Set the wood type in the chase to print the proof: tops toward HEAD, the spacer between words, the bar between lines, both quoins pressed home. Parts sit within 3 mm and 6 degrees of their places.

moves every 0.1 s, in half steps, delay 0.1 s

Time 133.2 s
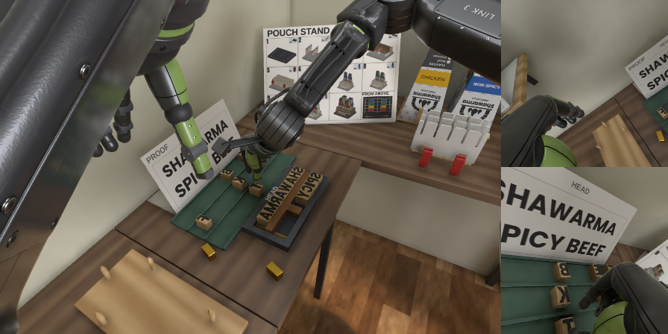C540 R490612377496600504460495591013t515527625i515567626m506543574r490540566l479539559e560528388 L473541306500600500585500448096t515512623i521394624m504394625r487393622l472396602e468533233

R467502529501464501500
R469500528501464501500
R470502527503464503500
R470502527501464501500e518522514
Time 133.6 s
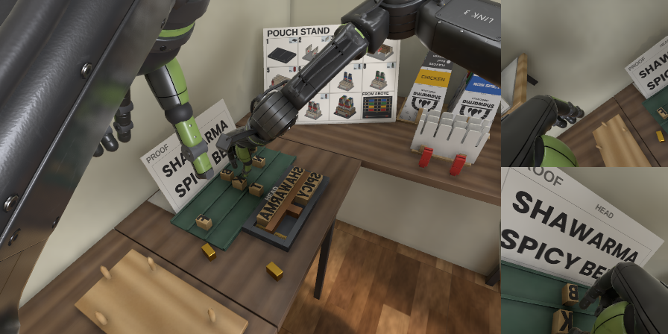C540 R483613383495600503436494577013t515527625i515567626m506543574r490540566l479539559e564531391 L473541306500600500585500448096t515512623i521394624m504394625r487393622l472396602e468533233

R473502527501464501500e518524514
R476504524501464501500e511518509
R479508519501468501500
R487514512501472501500
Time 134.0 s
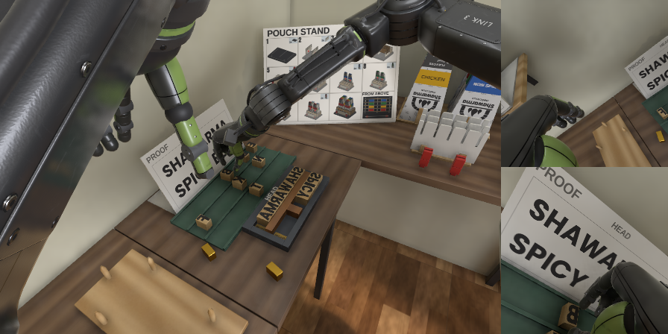C540 R476614389494600503418493556013t515527625i515567626m506543574r490540566l479539559e567535394 L473541306500600500585500448096t515512623i521394624m504394625r487393622l472396602e468533233

R496514504501482501500
R500506500501492501500
hold
hold
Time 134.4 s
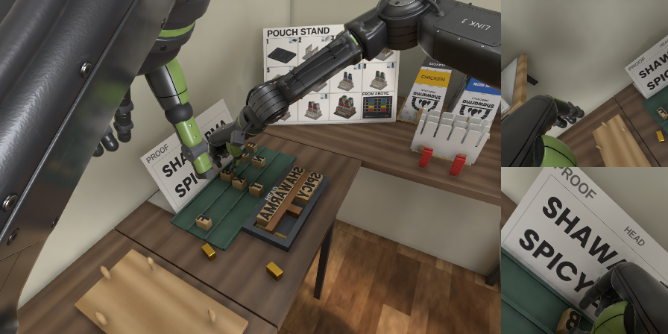C540 R474617390493600503410492543013t515527625i515567626m506543574r490540566l479539559e568537394 L473541306500600500585500448096t515512623i521394624m504394625r487393622l472396602e468533233

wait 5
R500500497t501495500i500504500
R502504496
R503508497t500496500
R501512499
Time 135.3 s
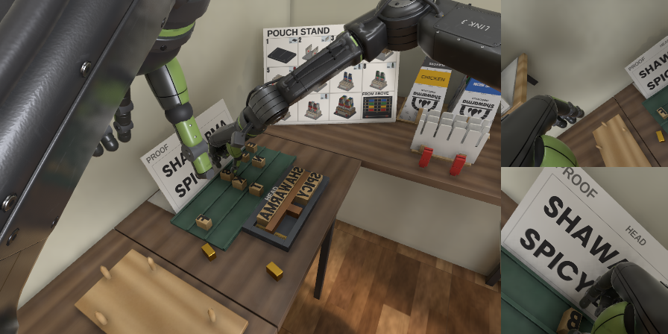C540 R474618390493600503410492544018t515524625i515570626m506543574r490540566l479539559e568538394 L473541306500600500585500448096t515512623i521394624m504394625r487393622l472396602e468533233

R500512500
R500512497
R500508497
hold
